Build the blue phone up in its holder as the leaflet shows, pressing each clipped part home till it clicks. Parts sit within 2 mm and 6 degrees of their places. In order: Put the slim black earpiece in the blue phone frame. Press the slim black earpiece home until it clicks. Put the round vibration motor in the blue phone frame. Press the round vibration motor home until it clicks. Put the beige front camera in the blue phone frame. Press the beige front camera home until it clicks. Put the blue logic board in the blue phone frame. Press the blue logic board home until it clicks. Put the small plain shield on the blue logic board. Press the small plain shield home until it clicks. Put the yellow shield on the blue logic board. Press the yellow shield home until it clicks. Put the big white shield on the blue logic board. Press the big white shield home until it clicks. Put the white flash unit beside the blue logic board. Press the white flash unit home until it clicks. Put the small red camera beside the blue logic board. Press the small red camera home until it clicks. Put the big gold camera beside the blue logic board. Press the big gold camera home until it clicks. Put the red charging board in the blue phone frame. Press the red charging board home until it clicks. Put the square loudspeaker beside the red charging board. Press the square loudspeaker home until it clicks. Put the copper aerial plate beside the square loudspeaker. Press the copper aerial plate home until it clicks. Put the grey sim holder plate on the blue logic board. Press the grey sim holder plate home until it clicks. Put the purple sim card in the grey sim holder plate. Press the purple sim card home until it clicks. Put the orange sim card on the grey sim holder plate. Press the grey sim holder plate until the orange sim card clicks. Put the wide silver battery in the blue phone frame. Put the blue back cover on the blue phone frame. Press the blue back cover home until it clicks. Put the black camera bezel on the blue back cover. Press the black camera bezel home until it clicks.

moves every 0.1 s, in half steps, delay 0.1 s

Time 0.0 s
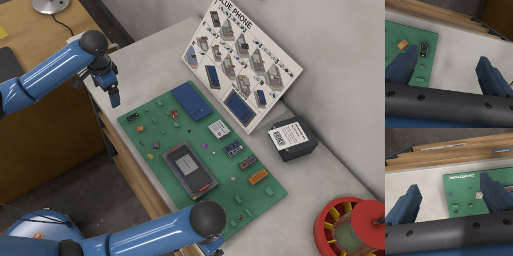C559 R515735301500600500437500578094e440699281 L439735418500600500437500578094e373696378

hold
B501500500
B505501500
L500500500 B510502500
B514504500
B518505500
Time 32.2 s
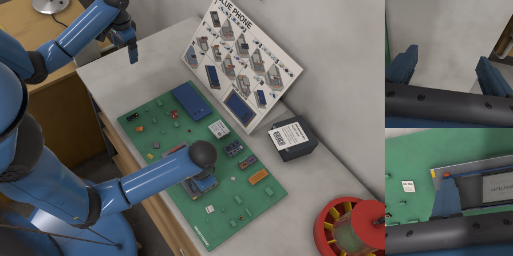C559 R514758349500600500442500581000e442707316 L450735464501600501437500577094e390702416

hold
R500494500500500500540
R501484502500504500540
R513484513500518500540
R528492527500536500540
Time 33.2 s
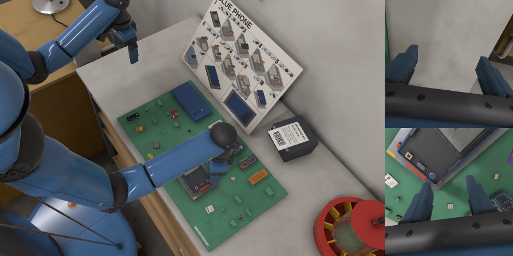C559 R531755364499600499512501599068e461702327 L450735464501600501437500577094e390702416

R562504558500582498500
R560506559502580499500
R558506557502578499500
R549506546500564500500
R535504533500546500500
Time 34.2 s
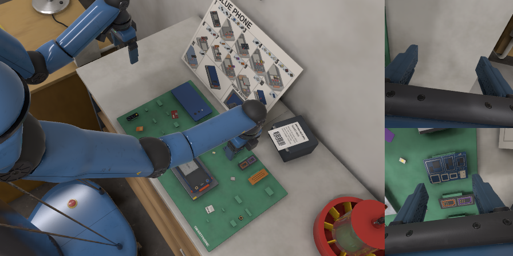C559 R549758382500600500582500558071e481688341 L450735464501600501437500577094e390702416

hold
R502506500
R502514499
R500516498
R500512500
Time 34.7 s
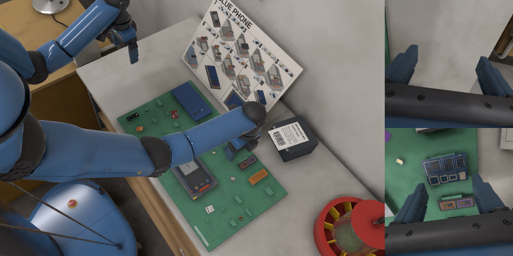C559 R549760381500600500581500558071e482688341 L450735464501600501437500577094e390702416

R500508500
hold
hold
hold
R500498500500500500488
hold
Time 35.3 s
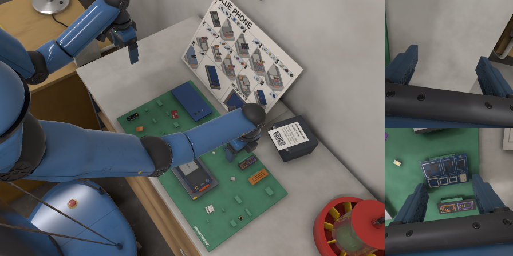C559 R549761382500600500581500558071e482687341 L450735464501600501437500577094e390702416

hold
hold
R498496500500500500497
R498488500
R492484492
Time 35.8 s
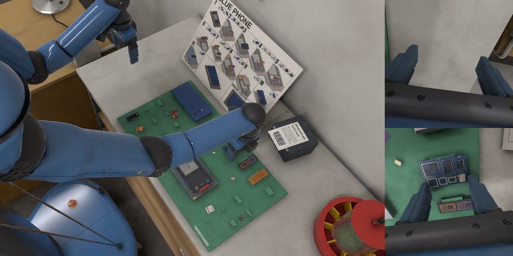C559 R549761382500600500581500558060e482687341 L450735464501600501437500577094e390702416

R478484478500500500496
R460482462500500500509
R441480445
R431486436
R427494433
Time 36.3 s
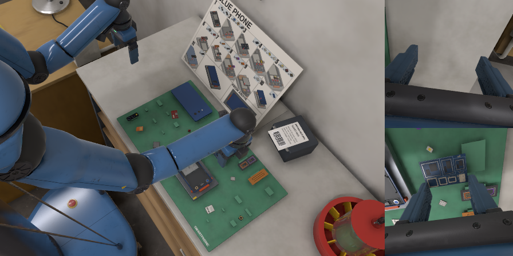C559 R537755370501600500581499558060e467699331 L450735464501600501437500577094e390702416

R429498434
R429502434
R438504442
R451504455
R470502472
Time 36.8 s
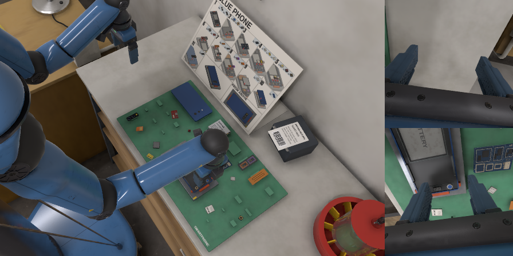C559 R520755355500600500581500558058e451706320 L450735464501600501437500577094e390702416

R488502489
hold
R500502500
hold
hold
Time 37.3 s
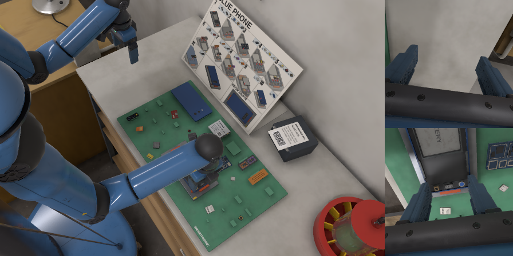C559 R518756353500600500581500558058e446707318 L450736464501600501437500577094e390702416

hold
R499498498
hold
hold
hold
R500494500500500500490
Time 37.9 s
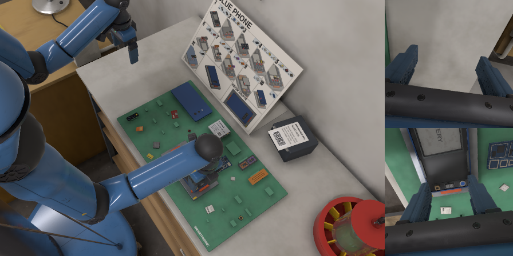C559 R518756352500600500581500558058e446707318 L450735464501600501437500577094e390702416

R500490502500498500500
R506494508500484500500
R515500516500466500500
R523502524500446500500
R528504531502430500500
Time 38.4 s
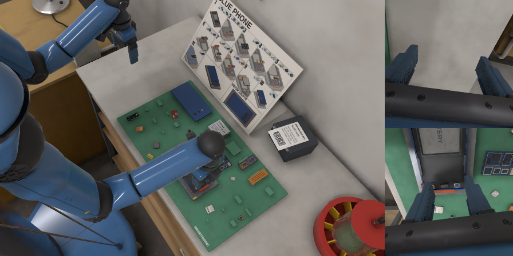C559 R521755356500600500564500577048e450706320 L450735464501600501437500577094e390702416

R529502534502424500500
R529500534500424500500
R531498534500422500500
R531498534500422500500
R529502534500424500500
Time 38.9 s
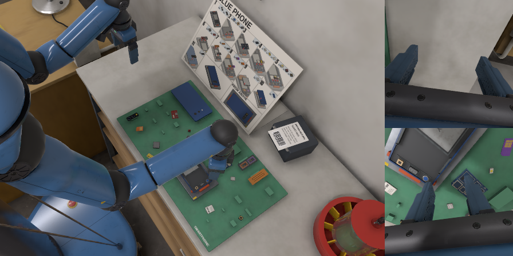C559 R528755364500600500502500600048e458703325 L450735464501600501437500577094e390702416

R529508534500426498500
R525518526502440499500
R516522518502458500500
R506514508500478500500
R501504502
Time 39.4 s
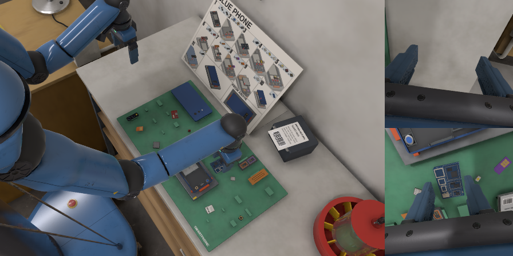C559 R535759371500600500449500586048e466699331 L450735464501600501437500577094e390702416

hold
R500498500500500500500
hold
R500502500
R498510500
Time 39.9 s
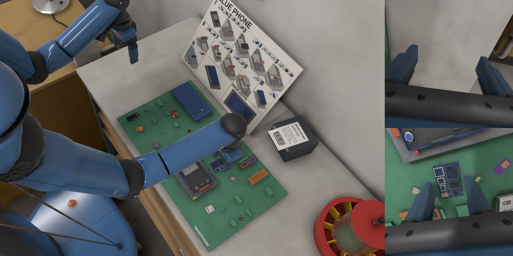C559 R535760371500600500448500586048e466699331 L450735464501600501437500577094e390702416

R498518500
R500518500
R500512500
R500506500
hold
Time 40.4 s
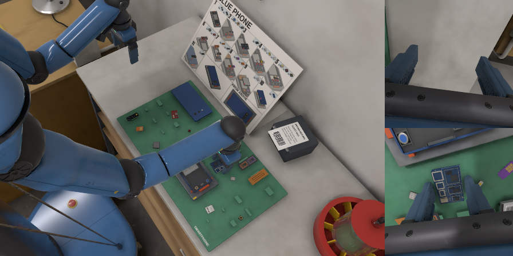C559 R535763372500600500448500586048e466699331 L450735464501600501437500577094e390702416

hold
R498502500500500500494
hold
hold
R500502500500500500504
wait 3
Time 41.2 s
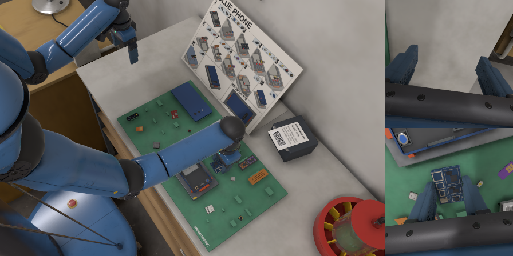C559 R535763372500600500448500586042e466699331 L450735464501600501437500577094e390702416

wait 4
R500502500500500500496
hold
hold
R500502500500500500496
hold
hold
R500494500
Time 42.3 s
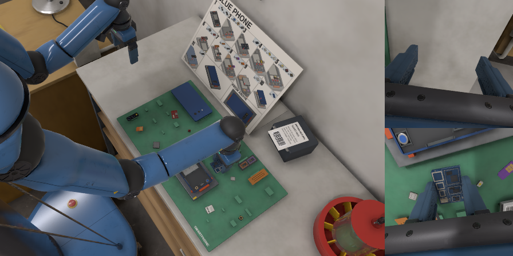C559 R535763372500600500448500586041e466699331 L450735464501600501437500577094e390702416

R499482498
R488464491500498500500
R472454481
R454468469500496500500
R444490460500494502500
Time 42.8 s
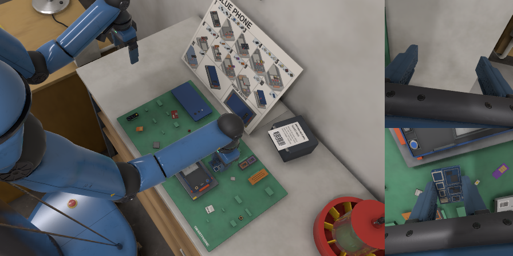C559 R532757370500600500448500585041e462701329 L450736465501600501437500577094e390702416

R438500457500492502500
R442500457500494500500
R453502466500496500500
R466504478498496501500
R482504488
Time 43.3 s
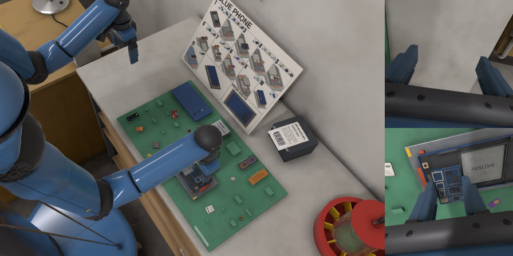C559 R515755358500600500443500582041e446707319 L450735464501600501437500577094e390702416

hold
R500500500500500500500
R500500500
hold
R498504500
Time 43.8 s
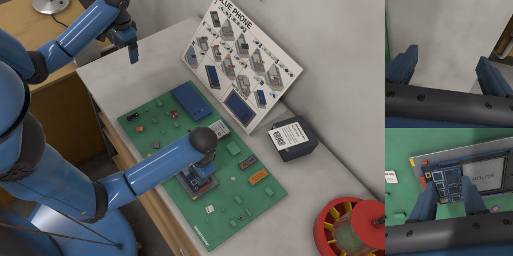C559 R514756357500600500442500581041e445707318 L450735464501600501437500577094e390702416

R498508500
R500510500
R500506500
R500502500
R500500500
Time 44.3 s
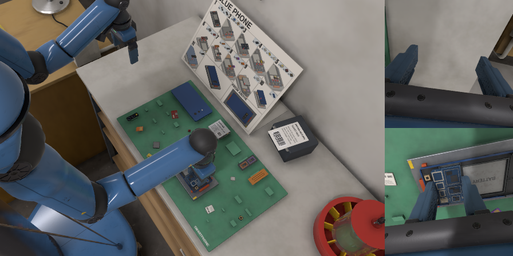C559 R514758357500600500442500581041e445707318 L450735464501600501437500577094e390702416

hold
hold
R500500500500498500514
R500500500500498500504
hold
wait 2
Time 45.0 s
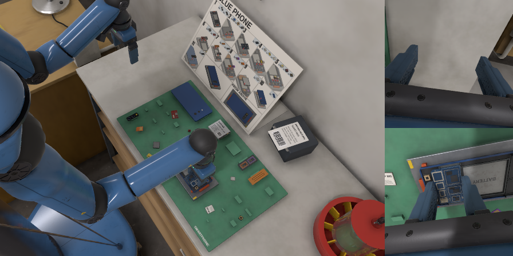C559 R514758357500600500441500581044e445707318 L450735464501600501437500577094e390702416

hold
R500496500
R500494500
R500494500
hold
hold
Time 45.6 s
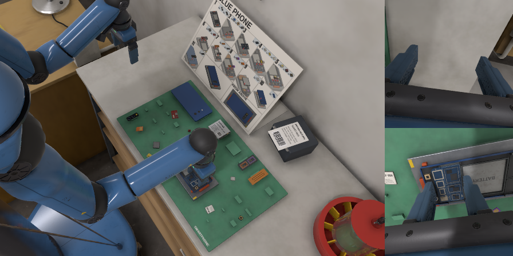C559 R514757357500600500441500581045e445707318 L450735464501600501437500577094e390702416

hold
R500500498500500500460
R500500498500500500460
R498500500500500500460
hold
R500498500500500500466
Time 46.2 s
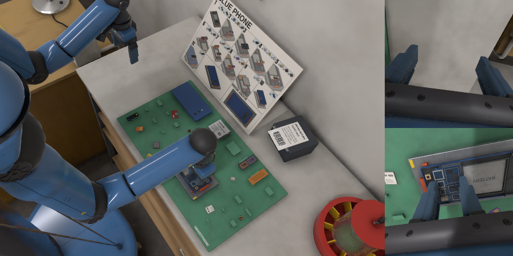C559 R514757357500600500441500581026e445707318 L450735464501600501437500577094e390702416

hold
hold
hold
R500502500
R500504500500502500500
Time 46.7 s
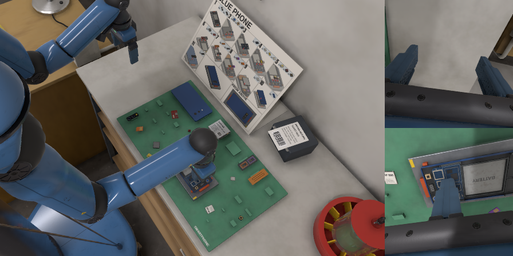C559 R514757357500600500441500581000e445707318 L450735464501600501437500577094e390702416

R500508500
R500512500
R500512500
hold
hold
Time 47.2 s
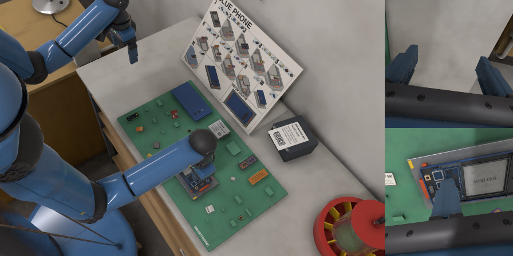C559 R514758357500600500442500582000e445707318 L449735464501600501437500577094e390702416

hold
R500498500500500500520
R502488500500498500500
R518484500500484500500
R539488501500466500500
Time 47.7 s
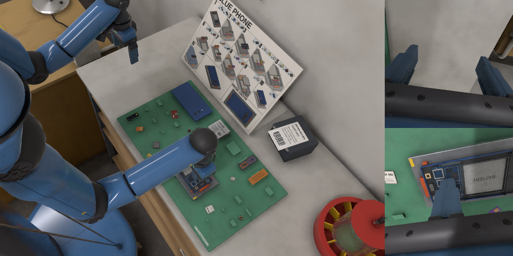C559 R515756357500600500440500580006e445707318 L450736464501600501437500577094e390702416

R562494500500446500500
R580498501500432500500
R590502501500426500500
R588508502500428500500
R570518500500440500500
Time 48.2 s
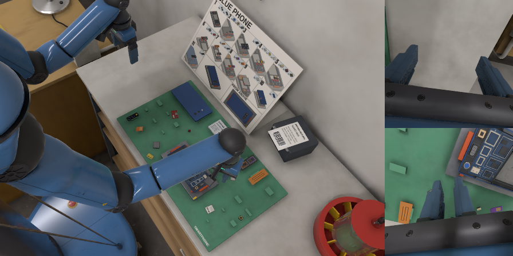C559 R535756357500600500406500534020e460703324 L450735464501600501437500577094e390702416

R548524499500458498500
R523516499500478498500
hold
hold
hold
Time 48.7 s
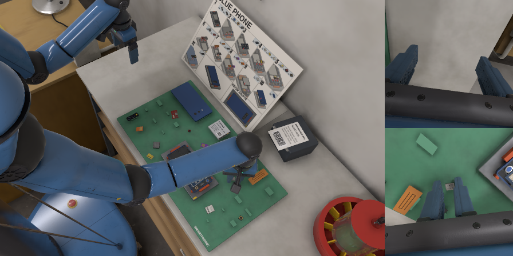C559 R544760357500600500400500507020e470698327 L450735464501600501437500577094e390702416

R500510502
R500520502
R500516500
R500510500
hold
